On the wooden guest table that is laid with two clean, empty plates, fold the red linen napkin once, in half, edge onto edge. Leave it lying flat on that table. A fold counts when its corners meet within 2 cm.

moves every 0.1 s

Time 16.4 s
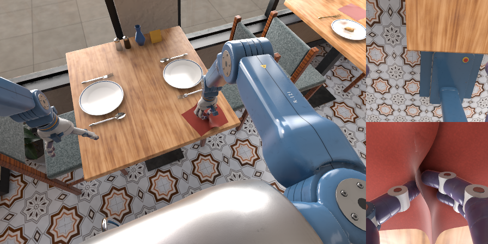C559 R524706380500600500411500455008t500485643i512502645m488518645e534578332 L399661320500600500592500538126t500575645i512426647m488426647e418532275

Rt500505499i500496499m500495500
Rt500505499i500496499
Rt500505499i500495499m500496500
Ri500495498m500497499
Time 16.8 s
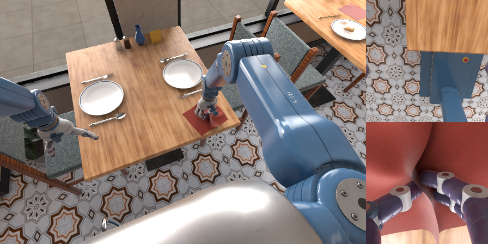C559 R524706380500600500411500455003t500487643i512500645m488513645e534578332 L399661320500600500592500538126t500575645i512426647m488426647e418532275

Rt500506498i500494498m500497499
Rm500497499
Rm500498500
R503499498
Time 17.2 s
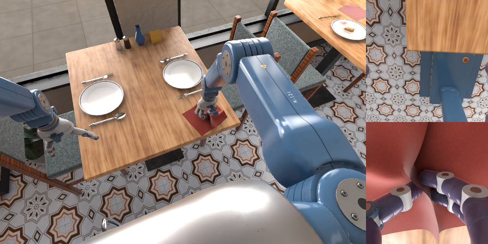C559 R524706380500600500411500455001t500488643i512500645m488511644e534578332 L399661320500600500592500538126t500575645i512426647m488426647e418532275

Rt500506498
Ri500493497m500499500
hold
Rt500506498
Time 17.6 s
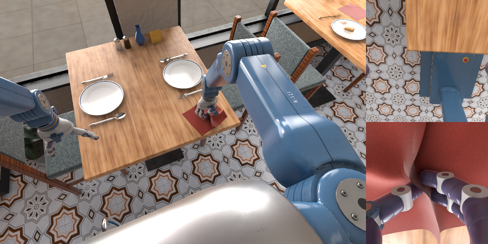C559 R524706380500600500411500455000t500488643i512500645m488510644e534578332 L399661320500600500592500538126t500575645i512426647m488426647e418532275

Rm500499500
hold
Ri500492497
hold
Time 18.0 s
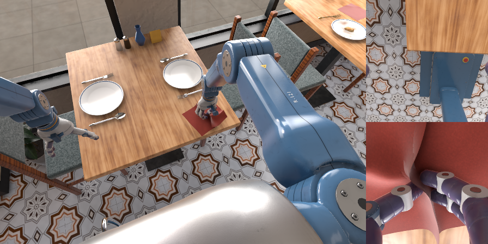C559 R524706380500600500411500455000t500488644i512501646m488510644e534578332 L399661320500600500592500538126t500575645i512426647m488426647e418532275

R502498497
R502494497
R502489498t500506498i500493497
R502481499
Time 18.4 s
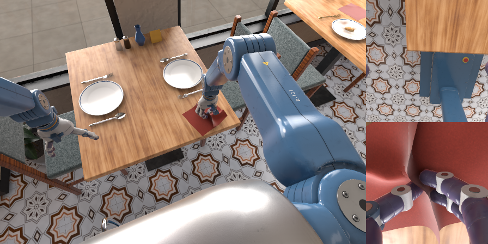C559 R524703379500600500411500455000t500488644i512500646m488510644e534576332 L399661320500600500592500538126t500575645i512426647m488426647e418532275

R502476498
R502471498i500493497
R502470498
R502470499
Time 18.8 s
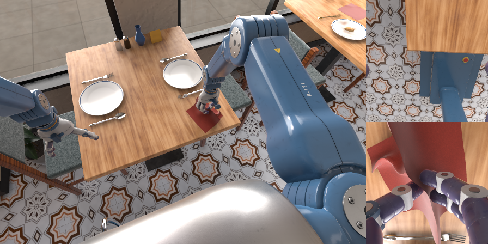C559 R524692380500600500411500455000t500488644i512501646m488510644e536565332 L399661320500600500592500538126t500575645i512426647m488426647e418532275

R502472499
R502476498
R502480498
R502484498
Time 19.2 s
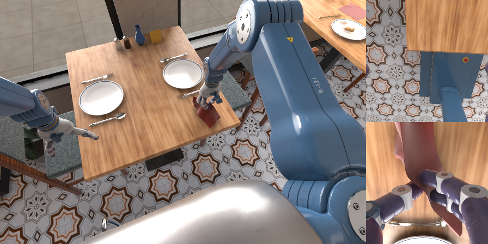C559 R524682380500600500411500455000t500488644i512501646m488510644e538556331 L399661320500600500592500538126t500575645i512426647m488426647e418532275

R503488499499500500500
R507493500497500505500
R513495503495500510500
R521497507495500511500
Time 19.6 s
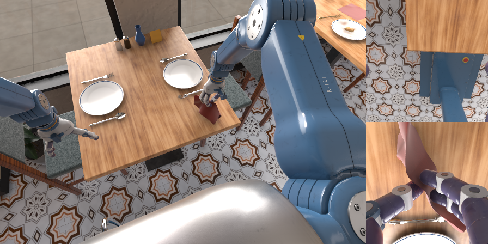C559 R527680381491599495411489455000t500488644i512501646m488510644e543555331 L400661320500600500592500538126t500575645i512426647m488426647e418532275

R527497510496500509500
R531497511
R532498512
R530499511502501496500
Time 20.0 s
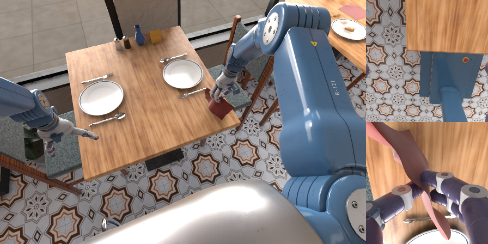C559 R538680387485598492412483455000t500488644i512501646m488510644e552560332 L399661320500600500592500538126t500575645i512426647m488426647e418532275

R527500509504501492500
R520501506505501488500
R514501503506500487500
hold
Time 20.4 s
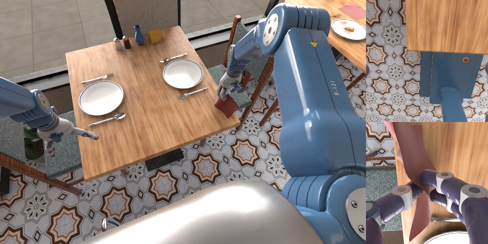C559 R545681390499600499411499455000t500488644i512501646m488510644e553561332 L399661320500600500592500538126t500575645i512426647m488426647e418532275

hold
hold
hold
hold
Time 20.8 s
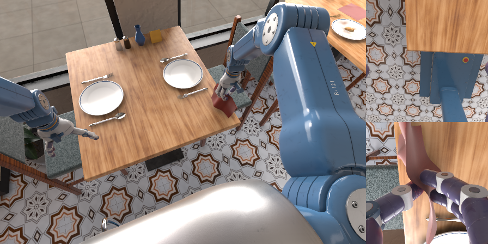C559 R545681390499600499411499455000t500488644i512501646m488510644e552560332 L399661320500600500592500538126t500575645i512426647m488426647e418532275

hold
hold
hold
hold
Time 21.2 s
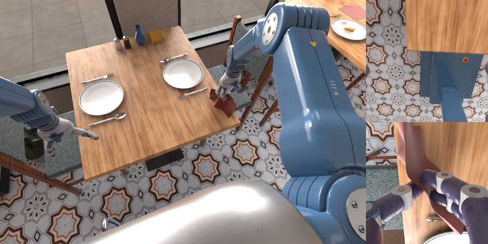C559 R545681390500600499411499455000t500488644i512501646m488510644e552560332 L399661320500600500592500538126t500575645i512426647m488426647e418532275

hold
hold
hold
hold
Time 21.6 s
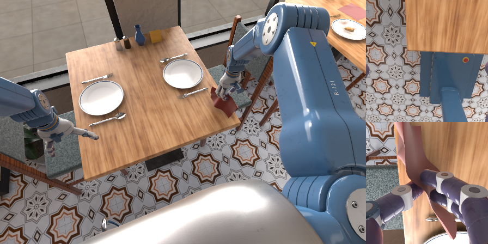C559 R545681390499600499411499455000t500488644i512501646m488510644e552560332 L399661320500600500592500538126t500575645i512426647m488426647e418532275

hold
R499502496500504499500
R495505494500508499500
R488507492501509499500
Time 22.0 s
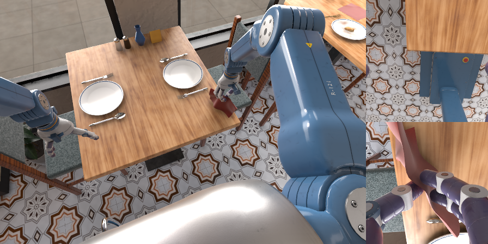C559 R543683390500600499408500461000t500488644i512501646m488510644e551561333 L399661320500600500592500538126t500575645i512426647m488426647e418532275

R482508491501509499500
R477510489500509500500
R473511488500509500500
R471513487
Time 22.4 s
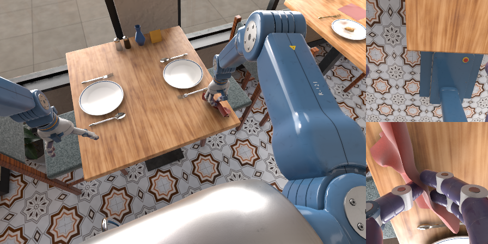C559 R532688386500600499404500472000t500488644i512500646m488510644e543564333 L399661320500600500592500538126t500575645i512426647m488426647e418532275

R471514487
R472515485501501498500
R473515485502501496500
R474515485504500494500
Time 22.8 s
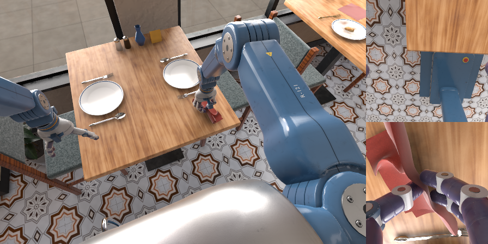C559 R520695381504600501404504473000t500488644i512500646m488510644e532568331 L399661320500600500592500538126t500575645i512426647m488426647e418532275

R475515485505500491500
R478514485506500487500
R480512486508500485500
R483509488509500484500
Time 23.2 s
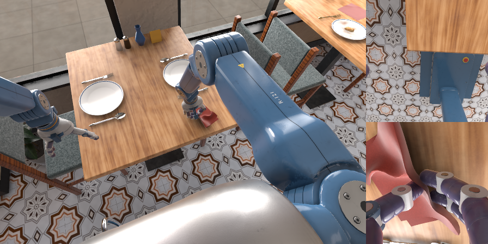C559 R510701376522597510407524474000t500488644i512500646m488510644e518573327 L399661320500600500592500538126t500575645i512426647m488426647e418532275

R485507489509500483500
R489504491509500484500
R492502492509500484500
R495499494509500485500
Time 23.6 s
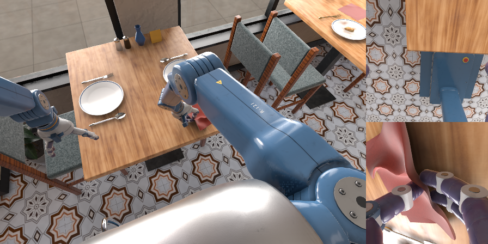C559 R506703374544587521415548478000t500488644i512500646m488510644e507582321 L399661320500600500592500538126t500575645i512426647m488426647e418532275

R496498494508500485500
R498498494508500484500
R501498492507500485500
R503497492505500491500
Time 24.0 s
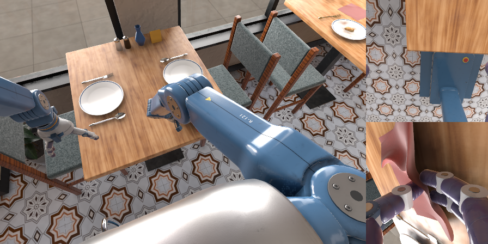C559 R505703373560574530427566484000t500488644i512500646m488510644e502592315 L399661320500600500592500538126t500575645i512426647m488426647e418532275

hold
L501499498
R504499493499499499500
hold
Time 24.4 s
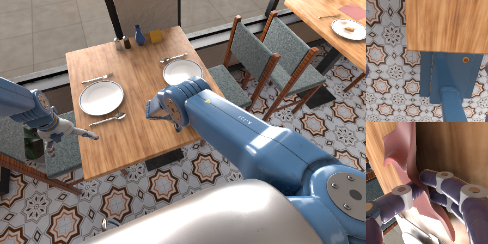C559 R505703373561573530428567485000t500488644i512500646m488510644e502594314 L399661320500600500592500538126t500575645i512426647m488426647e418532275

hold
R506498493
R508498494
R509498495
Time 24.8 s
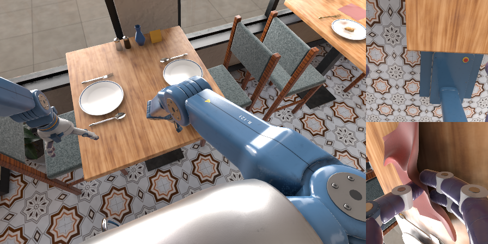C559 R506703374561573530428567484000t500488644i512500646m488510644e502594315 L399661320500600500592500538126t500575645i512426647m488426647e418532275

R509498496
R509498495
R508498495
hold
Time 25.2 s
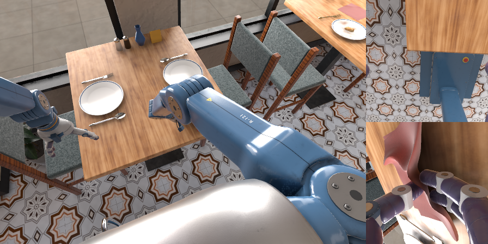C559 R507703375561573530428567484000t500488644i512500646m488510644e503593315 L399661320500600500592500538126t500575645i512426647m488426647e418532275

R505499494
hold
hold
hold
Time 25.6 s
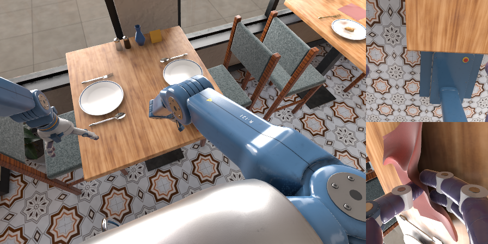C559 R507703375561573530428567484000t500488644i512500646m488510644e503594315 L399661320500600500592500538126t500575645i512426647m488426647e418532275

R504496493499499498500t500505498
R504495492498497497500t500501499i500501499m500503501
R503494492497496496500t500492501i500514501m500510502
R503493492496495495500t500487501i500521500m500514502
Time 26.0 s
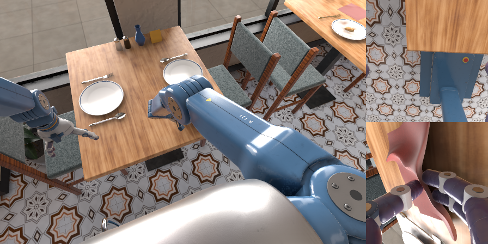C559 R507701375563571531431569480009t500485644i512506646m488515646e502593315 L399661320500600500592500538126t500575645i512426647m488426647e418532275

R502494492496496496500t500487502i500522501
R501496491497497498500t500492501
R497497488m500503500
R492497485498499502500
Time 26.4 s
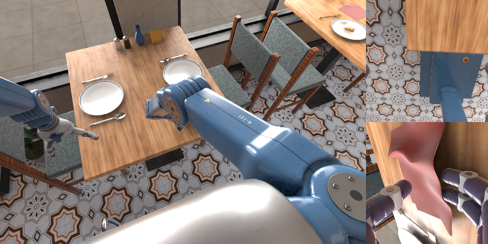C559 R505700373563571531433570476033t500474646i512524647m488524646e501593314 L399661320500600500592500538126t500575645i512426647m488426647e418532275

R486493484497499507500
R485489481495500511500
R490482478493500514500
R496477478492500516500
